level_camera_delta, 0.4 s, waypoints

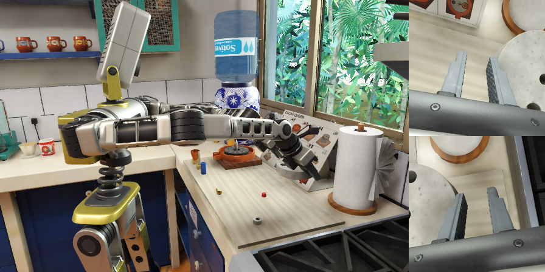R 334 361 806, 61 77 20, 33 -2 -94, 27. L 277 356 970, 62 76 21, 33 0 -94, 26. Base. Camera 531, -1 27 96, 100 4 0

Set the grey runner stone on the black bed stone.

R495497518504497500504 L499495486496504498504 B500500504
